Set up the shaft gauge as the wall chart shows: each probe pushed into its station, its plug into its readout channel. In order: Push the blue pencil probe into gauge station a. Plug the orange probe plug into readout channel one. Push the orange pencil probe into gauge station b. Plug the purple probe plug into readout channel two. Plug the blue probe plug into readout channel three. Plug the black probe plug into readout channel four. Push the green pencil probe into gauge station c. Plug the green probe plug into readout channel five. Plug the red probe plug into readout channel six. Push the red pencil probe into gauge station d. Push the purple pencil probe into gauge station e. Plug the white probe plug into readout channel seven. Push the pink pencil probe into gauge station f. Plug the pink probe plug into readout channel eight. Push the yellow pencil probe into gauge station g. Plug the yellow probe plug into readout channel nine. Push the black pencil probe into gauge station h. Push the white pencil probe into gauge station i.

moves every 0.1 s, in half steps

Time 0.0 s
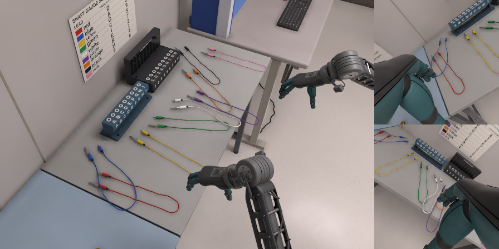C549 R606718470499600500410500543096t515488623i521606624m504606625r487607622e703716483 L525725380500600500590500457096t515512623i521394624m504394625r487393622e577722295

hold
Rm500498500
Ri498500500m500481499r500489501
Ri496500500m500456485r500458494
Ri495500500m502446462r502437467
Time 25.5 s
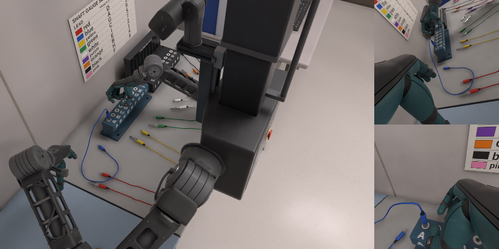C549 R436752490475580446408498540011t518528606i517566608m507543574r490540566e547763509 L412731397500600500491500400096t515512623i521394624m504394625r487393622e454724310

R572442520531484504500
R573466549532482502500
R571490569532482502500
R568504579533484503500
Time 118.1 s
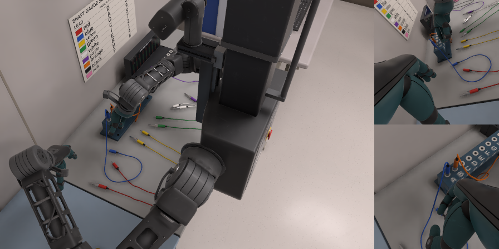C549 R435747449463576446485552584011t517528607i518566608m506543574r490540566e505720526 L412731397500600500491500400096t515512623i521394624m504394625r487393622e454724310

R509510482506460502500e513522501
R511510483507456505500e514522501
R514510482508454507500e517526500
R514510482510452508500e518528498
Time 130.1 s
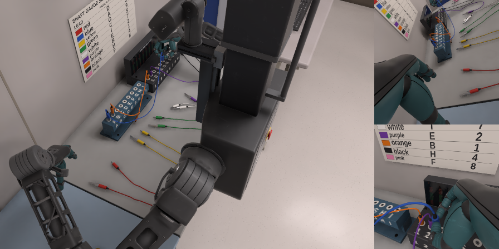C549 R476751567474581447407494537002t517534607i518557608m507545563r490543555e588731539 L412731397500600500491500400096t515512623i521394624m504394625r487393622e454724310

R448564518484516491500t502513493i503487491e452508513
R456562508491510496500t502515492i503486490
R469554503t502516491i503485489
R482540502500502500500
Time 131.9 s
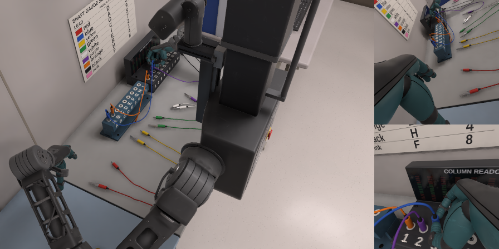C549 R467766570471575441410499543002t517534607i518557608m507545562r490543555e577737539 L412731397500600500491500400096t515512623i521394624m504394625r487393622e454724310

R500506500
R500506500
R500506500
R500506500
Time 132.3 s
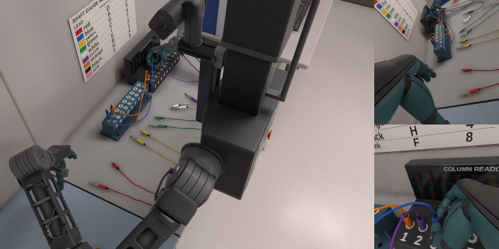C549 R466768570471575441410499543002t518534607i518557608m507545562r490543555e577737538 L412731397500600500491500400096t515512623i521394624m504394625r487393622e454724310

R500508500
R500510500
R501512498t500509496i502491494m500500501
R501498498t500511495i502489493
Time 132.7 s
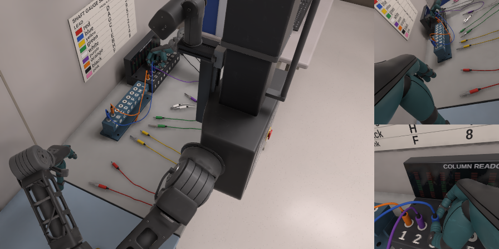C549 R467769570471575441410499543002t518534606i518557608m507545562r490543555e577738538 L412731397500600500491500400096t515512623i521394624m504394625r487393622e454724310

hold
Rt501512494i502488493
hold
hold
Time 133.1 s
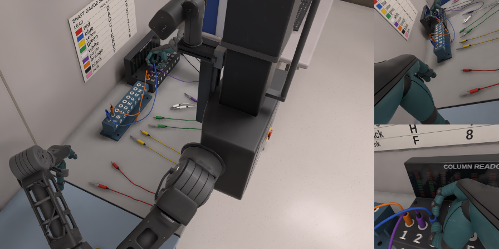C549 R467768570471576441410499543001t517533607i526554608m507545563r490543555e577737538 L412731397500600500491500400096t515512623i521394624m504394625r487393622e454724310

hold
Rt503515492i495489491
R496500500t503517490i495489492
R498506499t503516490i497487491
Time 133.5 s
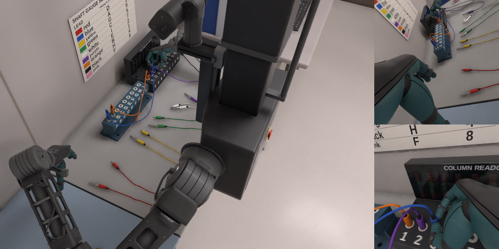C549 R466768570471575441410498543002t517533608i519556608m507545563r490543555e577737538 L412731397500600500491500400096t515512623i521394624m504394625r487393622e455724310

R503512499t502512493i502490494m500500499
R503514497t501510495i502492496
R501518496t501511494i500491495
R500520496t501513493i499489493
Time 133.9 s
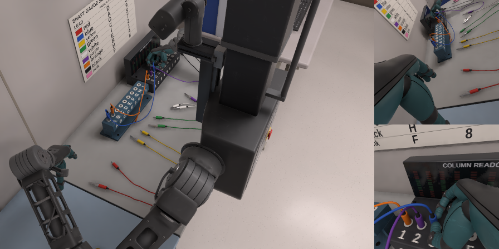C549 R467770570470575441410498543002t518534607i520556608m507545562r490543555e577738538 L412731397500600500491500400096t515512623i521394624m504394625r487393622e455724310

R500522494t501514492i501487492
R502522494t501516491i502486491m500500501
R500522494t501517490i503485490
hold
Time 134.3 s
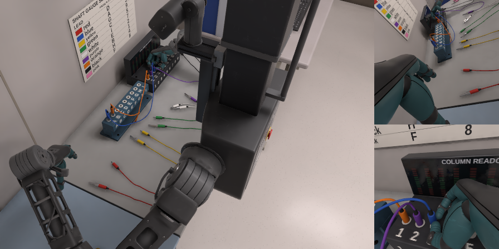C549 R467771571470575442410498543001t519534607i519556608m507545563r490543555e576739537 L412731397500600500491500400096t515512623i521394624m504394625r487393622e454724310

hold
hold
R501510492
R500508494t501513493i502489493
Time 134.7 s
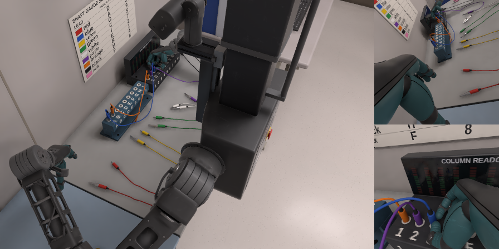C549 R467771571470576442410498543001t518534606i519556607m507545563r490543555e576739537 L412731397500600500491500400096t515512623i521394624m504394625r487393622e455724310

R500506494t500505498i501496498
R500506494498498499500t500499500i499501500
Rt500496500i497502499
Rt501494501i499505500
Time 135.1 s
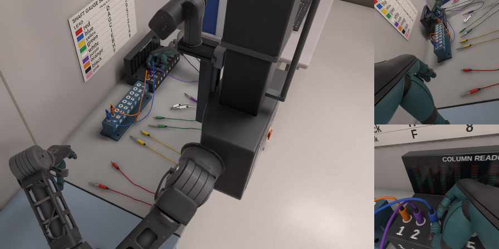C549 R467772570471575441409499542005t518531606i519558607m507545563r490543555e576739537 L412731397500600500491500400096t515512623i521394624m504394625r487393622e455724310

Rt499492501i498510500m500499505r500499502
Rt500497500i499508500m500499506r500498508
Rt499500499i499504500m500500506r500498507
R501500498m500500506r500498510
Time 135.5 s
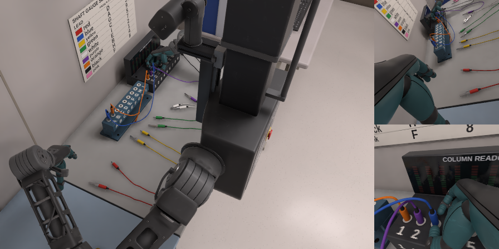C549 R467772570471575441409499543013t518527606i517566608m507544570r490540562e576739537 L412731397500600500491500400096t515512623i521394624m504394625r487393622e454724310

R501494496m500499505r500499509
R502488494
R501490496r500501502
R501496498r500501497
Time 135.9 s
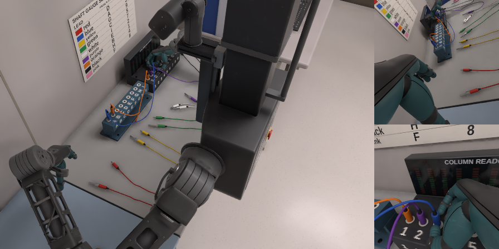C549 R467770569471575441410499543012t517528606i517566608m507543574r490540570e577738537 L412731397500600500491500400096t515512623i521394624m504394625r487393622e454724310

hold
hold
R498498499506500496500
R496496499509500493500t500505500i500495500
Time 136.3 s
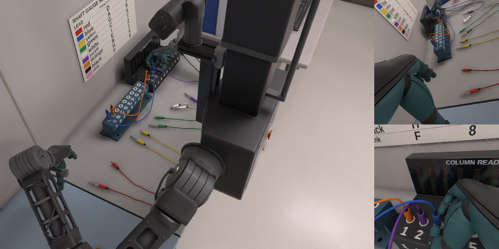C549 R467770569473577443409500542011t517528606i517566608m507543574r490541567e577738538 L412731397500600500491500400096t515512623i521394624m504394625r487393622e454724310

R496494499
R498498499503500499500i500495500
Ri500495500
Rt500501500i500495500
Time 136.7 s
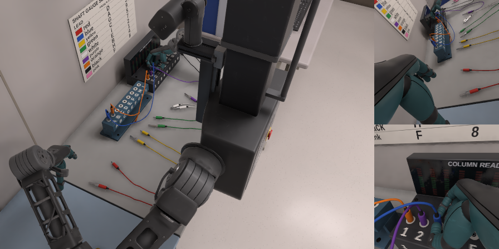C549 R467770569474579444409500542003t517533606i518559608m507543574r490541567e578737538 L412731397500600500491500400096t515512623i521394624m504394625r487393622e454724310

Rt500502500i500497500
Rt500503500i500501499
Rt501502499i501496498r500500499
Rt501507496i502490495m500500498r500500497
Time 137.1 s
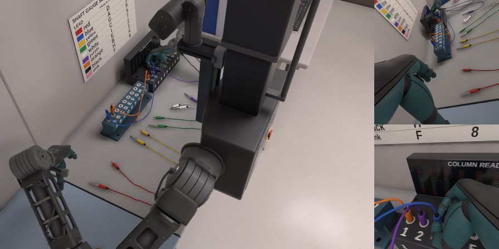C549 R467770569474579444409500542002t517534606i518559608m507543574r490541566e578737538 L412731397500600500491500400096t515512623i521394624m504394625r487393622e454724310

Rt502513492i503484491m500500497
Rt502514492i503484490m500500497r500500497
Rt502515492i503483490m500500497r500500497
Rm500500497r500500497
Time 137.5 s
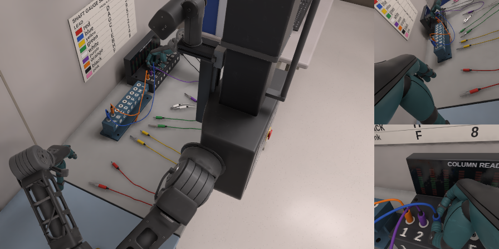C549 R467770569474579444409500542001t518535606i519558608m507543570r490541562e577737538 L412731397500600500491500400096t515512623i521394624m504394625r487393622e454724310

Rm500500497r500500497
Rm500500497r500500497
hold
Ri503483489m500500497r500501497
hold
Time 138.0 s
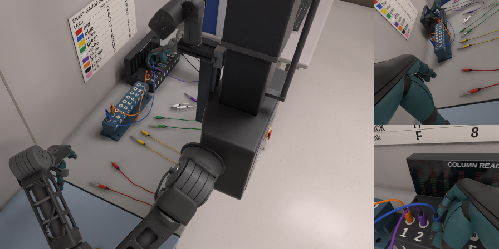C549 R467770569474579444409500542001t517535606i519558609m507543566r490541558e577737538 L412731397500600500491500400096t515512623i521394624m504394625r487393622e454724310

R503506499
R503510499t502515491m500501498r500501499
R502514501
R503520499
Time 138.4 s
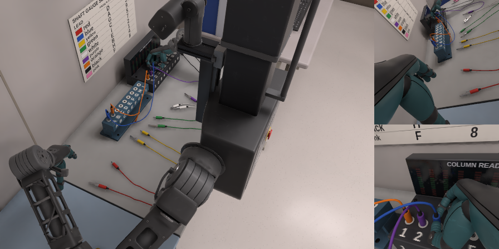C549 R467770569473579444409499542001t518535606i519558609m507544563r490542556e577737538 L412731397500600500491500400096t515512623i521394624m504394625r487393622e455724310

R503522497503500499500
R505524498
hold
hold
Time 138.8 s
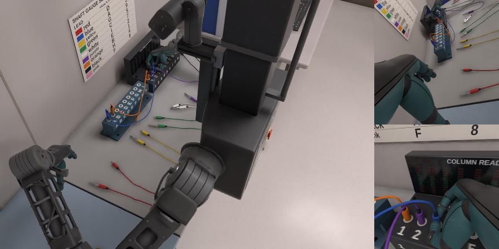C549 R467771570473579445409498542002t520534606i519557608m507544563r490542556e577738538 L412731397500600500491500400096t515512623i521394624m504394625r487393622e455724310

hold
hold
Rt500512494i502488493
R503514497t500504498i500495498
R502512494498500499500t500499500i498501500
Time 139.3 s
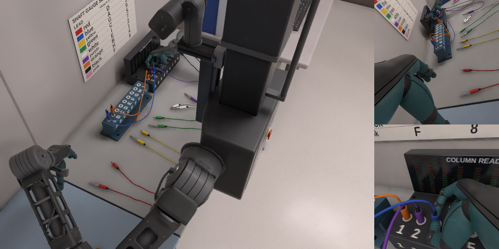C549 R467772570473579445409499542001t520534605i522557608m507544563r490542556e577738538 L412731397500600500491500400096t515512623i521394624m504394625r487393622e454724310

Rt500496500i496504500
Rt500495500i499505500
Rt499493502i499508500m500499505r500499502
Rt498497501i498506500m500498507r500498507
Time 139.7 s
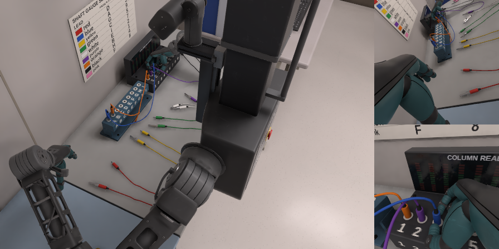C549 R467773569473579445409499542011t519528606i519565608m507544566r490542557e577738538 L412731397500600500491500400096t515512623i521394624m504394625r487393622e454724310

Ri498503500m500499508
R501500503m499500506r500499506
R507490514m499501504r500500506
R513476527r500500507
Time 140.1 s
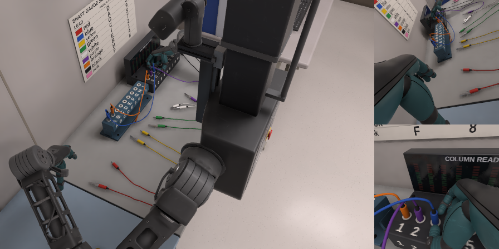C549 R468772570474579445409499542012t518528606i517567608m506543573r490540564e578737538 L412731397500600500491500400096t515512623i521394624m504394625r487393622e454724310

R523454535502500501500
R530442533506498500500m500500501r500501500
R532438517517492500500r500500498
R533436498525486501500r500500498
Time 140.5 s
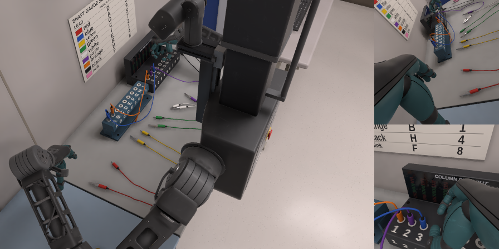C549 R474759576475584452408495539012t518528606i517567608m506543574r490540567e581732541 L412731397500600500491500400096t515512623i521394624m504394625r487393622e454724310

R534436490529484503500r500500499
R535438494531482504500
R538446508532482502500
R540456524532484502500
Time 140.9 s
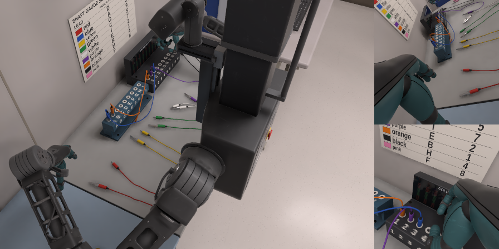C549 R483746577478593470404485524012t518528606i517567608m506543574r490540566e589726541 L412731397500600500491500400096t515512623i521394624m504394625r487393622e455724310

R539476542531484504500
R535496553531482504500
R528506559532482502500
R525510562532484502500
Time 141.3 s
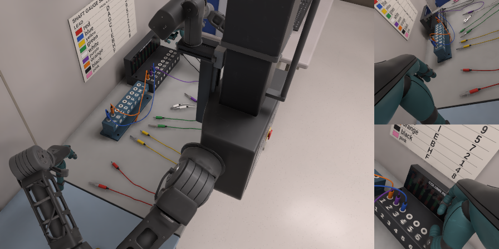C549 R490745590479597490402479507012t518528606i517567608m506543574r490540566e591726540 L412731397500600500491500400096t515512623i521394624m504394625r487393622e455724310

R527512562533484504500
R528514560533484504500
R526516560532484502500
R525514562532484502500e496494505
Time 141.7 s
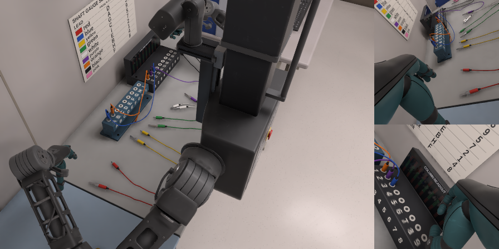C549 R496748604476596511403477490012t518528606i517567608m506543574r490540566e590727541 L412731397500600500491500400096t515512623i521394624m504394625r487393622e455724310

R527514562533484503500
R528514560533484503500
R526516560532482502500
R526516560532482502500
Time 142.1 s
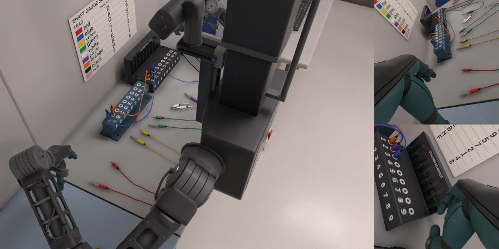C549 R502751618472591531406480472012t518528606i517567608m506543574r490540566e588726541 L412731397500600500491500400096t515512623i521394624m504394625r487393622e455724310

R526518560533484504500
R524524559533484504500
R520538553533484503500
R512548546533484503500
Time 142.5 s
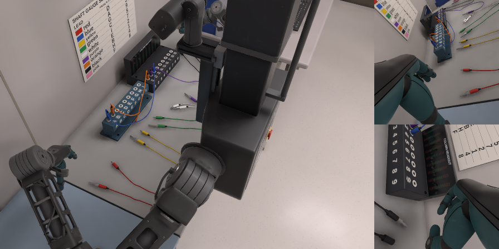C549 R506758631464580548411486457012t518528606i517567608m506543574r490540566e584728542 L412731397500600500491500400096t515512623i521394624m504394625r487393622e455724310

R505560532533484503500
R501566520531484504500
R498564510529486503500
R495554507525488501500
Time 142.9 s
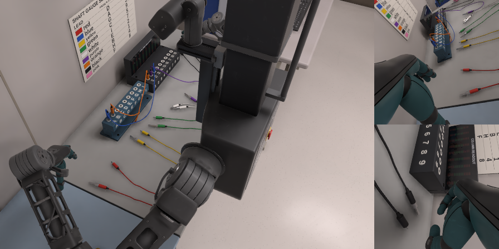C549 R506771636457567561417495445012t518528606i517567608m506543574r490540566e578734540 L412731397500600500491500400096t515512623i521394624m504394625r487393622e455724310

R495542507521490502500
R498530506514492501500
R499516502
hold
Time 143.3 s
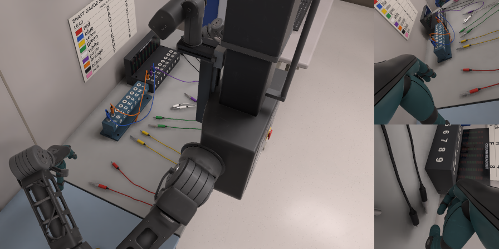C549 R506776637453561564419500441012t518528606i517567608m506543574r490540566e575737539 L412731397500600500491500400096t515512623i521394624m504394625r487393622e455724310

hold
R504518501500504500500
R505534504500506500500
R504540501500504500500
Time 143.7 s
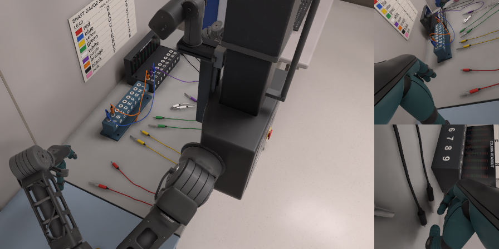C549 R506781637455561565418500443012t518528606i517567608m506543574r490540566e574738539 L412731397500600500491500400096t515512623i521394624m504394625r487393622e455724310

R502538501
R499532502
R499522502
R500512500
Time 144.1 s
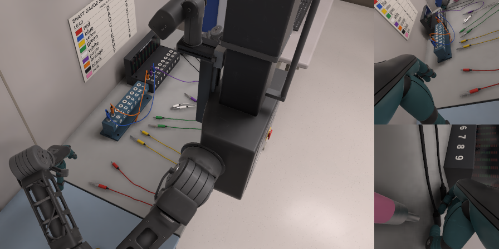C549 R506787638455561565417500444012t517528606i517567608m506543574r490540566e571739538 L412731397500600500491500400096t515512623i521394624m504394625r487393622e455724310

hold
Rt500505501i501494500
hold
hold
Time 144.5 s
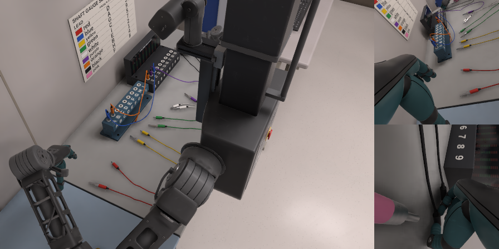C549 R506787638455561565417500444006t517532607i518563608m506543574r490540566e571739538 L412731397500600500491500400096t515512623i521394624m504394625r487393622e455724310

R501504498i501494500
hold
Rt500502500i500494500
Rt500503499i500494499
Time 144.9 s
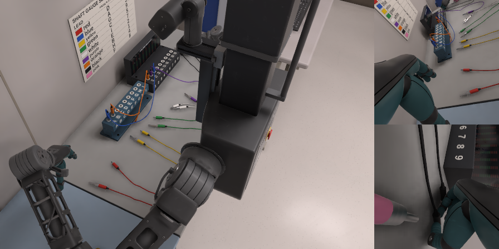C549 R506787638455561565417500444002t517533607i518558609m506543574r490540566e571739538 L412731397500600500491500400096t515512623i521394624m504394625r487393622e455724310

Rt500500499i500498499
Rt501503497i501495496m500500498r500500498
Rt502507496i502492495m500500497r500500497
Rt502508496i502491495m500500497r500500497
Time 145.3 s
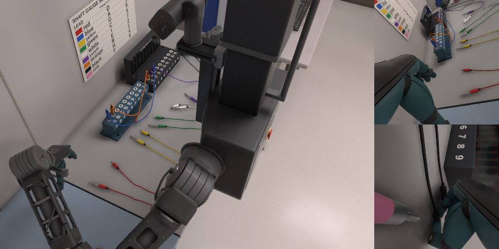C549 R506787638455561565417500444001t517534606i519558608m506543572r490540565e571739538 L412731397500600500491500400096t515512623i521394624m504394625r487393622e455724310

R501502498t501509496i502490496m500500497r500500497
R501490498m500500497r500500497
R500474500m500500497r500500497e519492501
R499450504t501508496i501492495m500500497r500500497
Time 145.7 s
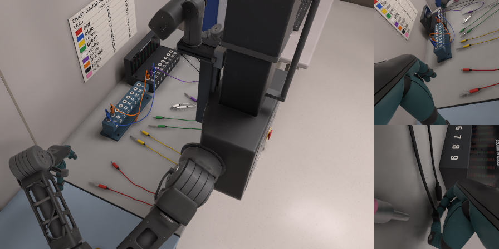C549 R506783637455561565417500444001t518534606i520557608m506543568r490540560e573738539 L412731397500600500491500400096t515512623i521394624m504394625r487393622e454724310

R500432504500502500500t500505498i500495497m500500497r500501497
R506422500494504500500t500504498i499496497m500500497r500501497
R517420494486506499500m500501498
R529426488477512499500r500501499
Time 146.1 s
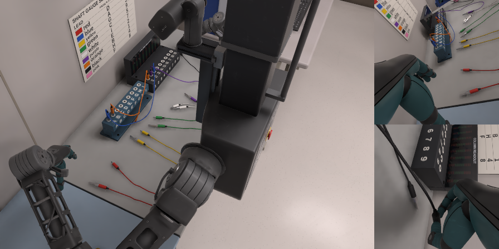C549 R508768637458565563416498446001t518534607i518557608m506544565r490541557e580734540 L412731397500600500491500400096t515512623i521394624m504394625r487393622e454724310

R535436482468516498500m500501499
R533444472467516497500
R523448464467516497500
R508458452465516497500t500505497i501494497r500501499
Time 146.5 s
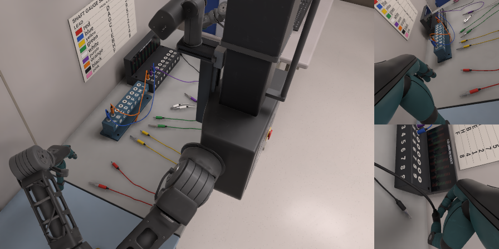C549 R515754629466581549409486460002t518534606i518557608m506545564r490542557e589729540 L412731397500600500491500400096t515512623i521394624m504394625r487393622e454724310

R492466443465516497500t500506497i501493497e531486493
R479476440467516497500t501507496i502492496m500500499
R472484440467516497500t501508496i502491495
R468490440467516497500t501509495
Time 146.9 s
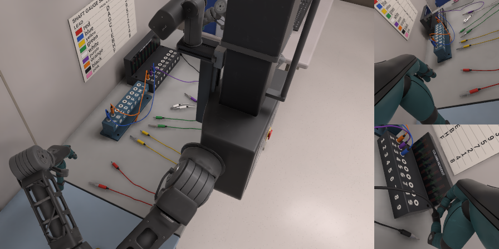C549 R510750615473591530405480476002t518534606i519557608m506545563r490543556e594727538 L412731397500600500491500400096t515512623i521394624m504394625r487393622e454724310

R468492440467516497500
R468492440465518497500
R465492441465518497500e506492500
R465492441467516497500e506492500
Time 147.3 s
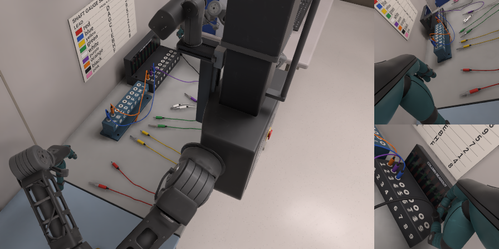C549 R503748601478597509403478494002t518534606i519557608m506545563r490543556e596726538 L412731397500600500491500400096t515512623i521394624m504394625r487393622e454724310

R467492442466516499500e502496501
R468492440466516499500
R468492440467516497500
R468494440467516497500
